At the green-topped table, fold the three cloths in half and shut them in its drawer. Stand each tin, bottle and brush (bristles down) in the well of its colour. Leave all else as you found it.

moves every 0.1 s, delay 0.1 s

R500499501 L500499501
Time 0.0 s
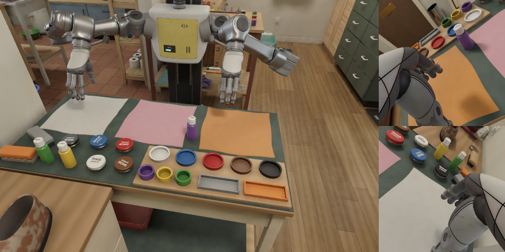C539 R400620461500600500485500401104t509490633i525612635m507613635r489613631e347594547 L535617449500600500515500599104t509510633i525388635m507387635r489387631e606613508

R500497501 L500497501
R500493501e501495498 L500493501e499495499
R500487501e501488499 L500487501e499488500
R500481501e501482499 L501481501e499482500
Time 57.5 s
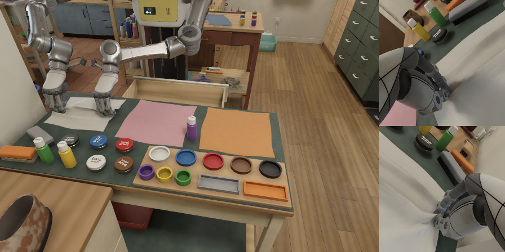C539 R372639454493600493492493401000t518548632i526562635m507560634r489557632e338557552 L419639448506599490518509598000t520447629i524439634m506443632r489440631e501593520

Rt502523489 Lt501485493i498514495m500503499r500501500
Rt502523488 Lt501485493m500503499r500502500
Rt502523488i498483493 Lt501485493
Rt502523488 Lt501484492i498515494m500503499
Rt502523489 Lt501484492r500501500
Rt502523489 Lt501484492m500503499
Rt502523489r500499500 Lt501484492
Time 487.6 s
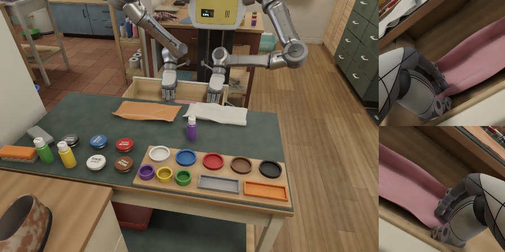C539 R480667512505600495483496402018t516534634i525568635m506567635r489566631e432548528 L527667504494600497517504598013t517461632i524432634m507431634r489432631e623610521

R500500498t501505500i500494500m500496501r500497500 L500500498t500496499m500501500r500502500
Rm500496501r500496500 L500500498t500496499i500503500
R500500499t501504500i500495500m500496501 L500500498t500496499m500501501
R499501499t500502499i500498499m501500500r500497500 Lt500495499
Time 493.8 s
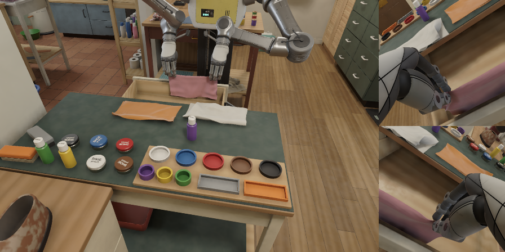C539 R481635522508600498483500402000t517543634i524558635m506558635r489554632e424521540 L529635514492600501517500599000t518454633i525439636m506441635r489444631e622599513

R500501496t501509497 L499501496t500491497
R499503492t501509497 L499503492t501491497
R498505488t501509497 L499505488500500501500t501491497e505495499
R498506486t501509497 L498506485t501491497m500503499
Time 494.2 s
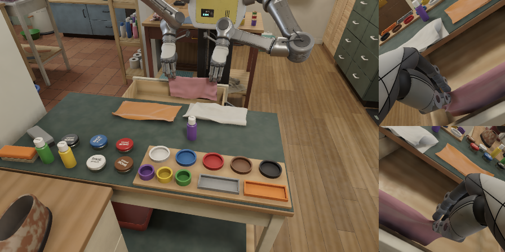C539 R481636519508600498483500402000t517543634i524558635m506558635r489554632e424522540 L529636511492600501517500599000t518454633i525439636m506441635r489445631e622599513

R497507483t501509497 L498507484t501491497
R497508483t501509497 L498508483t501491497
R497509483t501509497 L498509482t501491497r500501500
R497510483t501509497e504505495 L497509482t501491497m500504498
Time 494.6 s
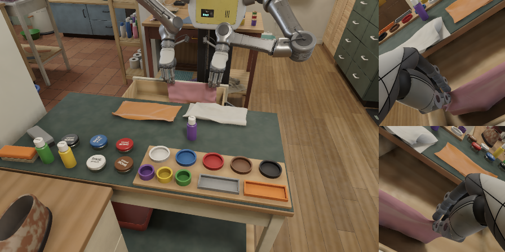C539 R480640512508600498483500402000t517543634i524558635m506558635r489554632e424523539 L528640504491600502517500599000t518454634i525439636m507441636r489445631e624597513

R497510483t501509497e505505494 L498510483t501491497
R498510483t501509497 L498510483t501491496
R498511483t501509497 L498511483t501491497
R497512484t501509497 L497512484t501491497
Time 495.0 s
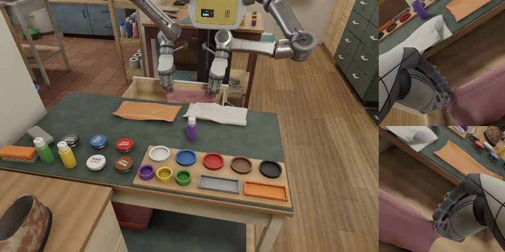C539 R479645504508600498483500402000t517543634i524558635m506558635r489554632e426526537 L526645496491600502517500599000t518454633i525439636m507441635r489446631e624597513

R497512484t501509497 L498513485t501491497e498500499
R498512485t501509497 L498513485499500499500t501491497
R498512485500500501500t501509497e499516496 L498512485t501491497
R498513486t501509497e497519497 L498513486t501491497
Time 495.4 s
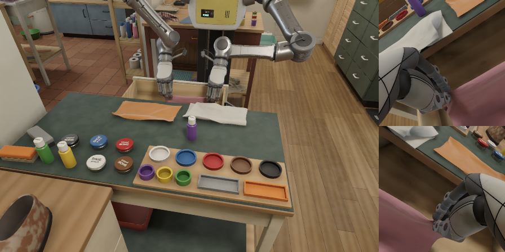C539 R478650498508600498483500402000t517543634i524558635m506558635r489554632e427530535 L526650490492600501517500599000t518454634i525439636m507441635r489446631e623598513

R498514487t501509497e500517496 L498514487500500500500t501491497
R498515488t501509497e504515494 L498515488t501491497
R499515488t501509497e504514494 L498515488t501491497
R499515489t501509497 L499515489499500500500t501491497
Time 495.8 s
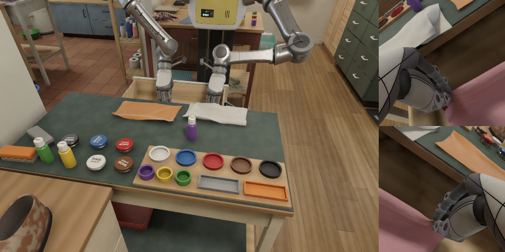C539 R477657491507600499483500401000t517543634i524558635m506558635r489554632e427536533 L524657483493600502517500599000t518454634i525439636m507441635r489446631e622599513

R498514491t501509497 L499514491t501491497
R499512493t501509497 L499512493t501491497
R499509495t501509497 L500510495t501491497
R500505497t501509497 L500506497t501491497
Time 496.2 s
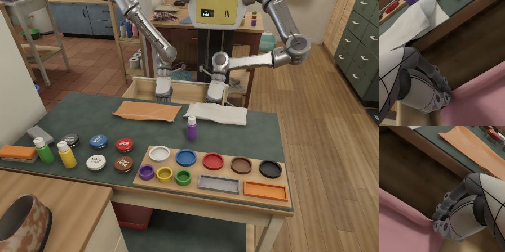C539 R476663487507600499483500401000t517543634i524558635m506558635r489554632e429542531 L524663479493600501517500599000t518454634i525439636m507441635r489446631e620601514

R500502499t501509497 Lt501491497
R500500501500500501500t501509497 Lt501491497
Rt501509497 Lt501491497
Rt501509497 Lt501491497
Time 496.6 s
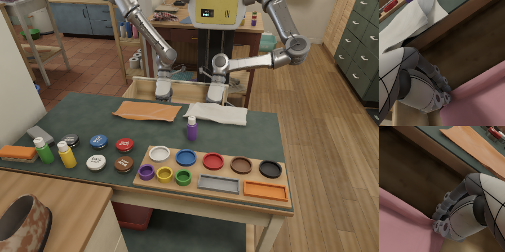C539 R476664486507600499483500402000t517543634i524558635m506558635r489554632e429543531 L524664478493600501517500599000t518454634i525439636m507441635r489446631e620602515

Rt501509497 Lt501491497
Rt500508497i499495498 Lt500492497m500503499r500499500
R501499501t500503499i500499499m500501500r500504500 L501499502t500499499i500503499m500500499r500496500
R501498502t499497500i500503500m500504500r500508500 Lt499505500i500500499m500498500r500493500
R501498503t499491501i501508501m500508501r500514501 L501498502t498510501i500496500m500494500r500489500
R500497502t499494501i500505501m500504501r500507500 L500497502t499507501i500498500m500497500r500495500
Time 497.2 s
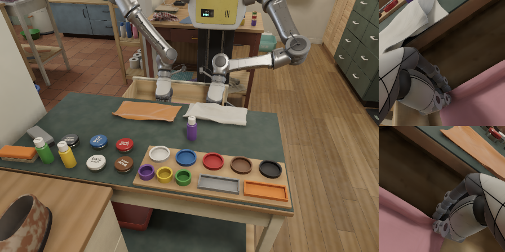C539 R476664487506600499483500402002t517542633i524560635m506561635r489560631e429543530 L524664478493600501517500599001t517457634i525439635m507440635r489441631e620602515

R500497502t499494500i500506500m500505500r500506500 L500496502t499506500i500496500m500495500r500495500
R500494501t500498500i500502500m500502500r500501499 L500494501i500498500m500498500
R500491501t499495500i500505500m500505500r500505500 L501491500t499505500i500495500m500495500r500495500
R501487501t499493500i500507500m500507500r500507500 L501487501t499507500i500492500m500493500r500493500
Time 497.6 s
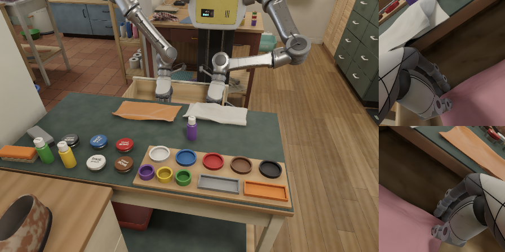C539 R476662487506600499483500401016t516535634i525567636m506567635r489567631e429542531 L524662479493600501517500599013t516464634i525435635m507435635r489434631e620602515

R501483502 L501483503t499507500m500493500r500493500
R501476504 L500477504i500495500e501487493
R501470506 L501470505e501483491
R501464505 L501464505e501481491
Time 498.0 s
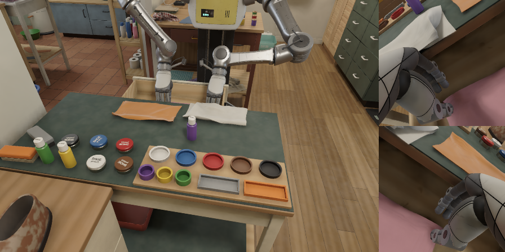C539 R476654488506600499483500402029t515528634i525573635m506573635r489574632e428536532 L524654480493600501517501599028t515471634i525427635m507427635r489427631e621599513

R501460503 L501460504e501479491
R500460500 L500459500
R500462497e503467511 L500461497
R500471497e504475508 L499471497
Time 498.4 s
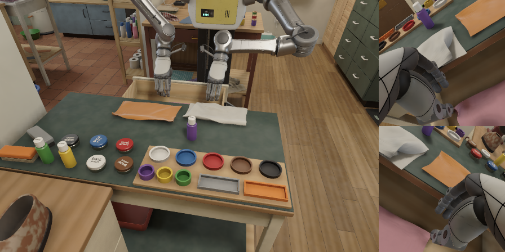C539 R476638489506600498483500402029t515528634i525573635m506573635r489574632e427523537 L524638480493600500517501599029t515472634i525427635m507427635r489426631e622590509

R500486498e504488503 L500486498
R500497500
L500499500
hold
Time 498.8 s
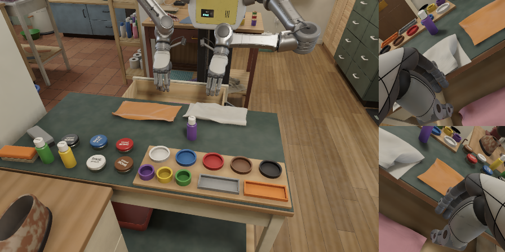C539 R476633488506600499483500402029t515528634i525573635m506573635r489574632e428516540 L524633479493600501517500599029t515472634i525427635m507427635r489426631e622586508

hold
R504496496499500500500 L504496496
R508492489 L508493488
R512489481499501501500 L512489480499501500500
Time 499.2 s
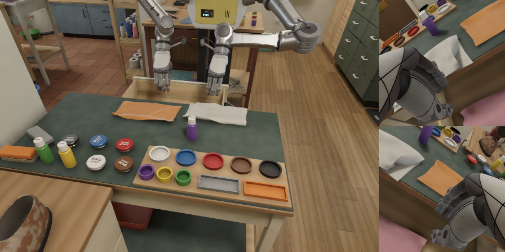C539 R477632486507600498483499402029t515528634i525573635m506573635r489574632e428516539 L525632478493600501517501599029t515472634i525427635m507427635r489426631e622585507

R515488476499501501500 L514488475498501499500
R517487471498501501500 L517488471
R518488469 L518489469498501500500e512485500
R519491469499500501500 L519491467
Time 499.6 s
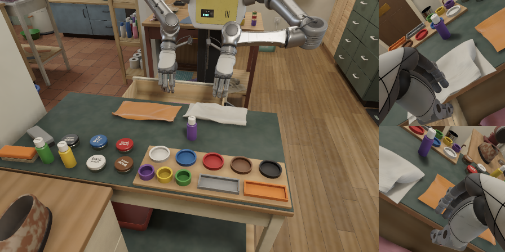C539 R483627475505600497481498402029t515528634i525573635m506573635r489574632e435514536 L531628466494600499518502598029t515472634i525427635m507427635r489426631e626581507

R519494469499500501500e526504485 L519494467498500500500
R520498467e526509484 L519498466
R520501466e525514483 L519501465
R520505466 L520504464
